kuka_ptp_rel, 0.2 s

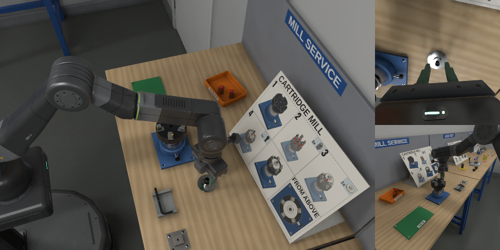R joints 15 56 49 0 75 -31, 685 -241 57, 0 0 -100, 28 -96 0, 36. Torso joints 424. Camera 462 -712 1025, 19 56 -80, 95 -32 0

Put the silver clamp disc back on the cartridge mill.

PTP_REL {A1 0.01, A2 0.13, A3 0.01, A4 0.00, A5 -0.14, A6 -0.01}
